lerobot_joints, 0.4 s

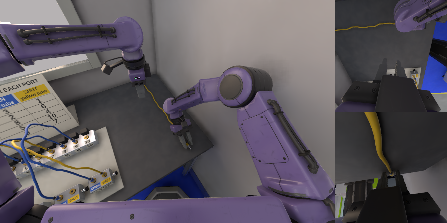R joints 114 -9 25 85 8 -95 40, 367 -111 878, -62 -34 -71, 48 -87 0, 24. L joints 136 24 55 93 -20 -95 2, 494 93 1128, 0 0 -100, -98 -21 0, 24. Torso joints 780. Base. Camera 124 -2 1487, 60 -2 -80, -3 -100 0
{"right_j1.pos": 113.8, "right_j2.pos": -9.4, "right_j3.pos": 24.9, "right_j4.pos": 84.6, "right_j5.pos": 7.6, "right_j6.pos": -94.5, "right_j7.pos": 39.6, "right_grip.pos": 26, "left_j1.pos": 136.3, "left_j2.pos": 23.7, "left_j3.pos": 55.1, "left_j4.pos": 93.2, "left_j5.pos": -20.0, "left_j6.pos": -94.5, "left_j7.pos": 2.4, "left_grip.pos": 26, "t1.pos": 779.8, "forward.pos": 0.0, "left.pos": 0.0, "turn_left.pos": 0.0}

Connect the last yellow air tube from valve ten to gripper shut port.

{"right_j1.pos": 113.5, "right_j2.pos": -9.4, "right_j3.pos": 24.9, "right_j4.pos": 84.3, "right_j5.pos": 7.6, "right_j6.pos": -94.6, "right_j7.pos": 39.5, "right_grip.pos": 0, "left_j1.pos": 136.2, "left_j2.pos": 23.7, "left_j3.pos": 55.2, "left_j4.pos": 93.1, "left_j5.pos": -19.9, "left_j6.pos": -94.6, "left_j7.pos": 2.3, "left_grip.pos": 26, "t1.pos": 779.6, "forward.pos": 0.0, "left.pos": 0.0, "turn_left.pos": 0.0}
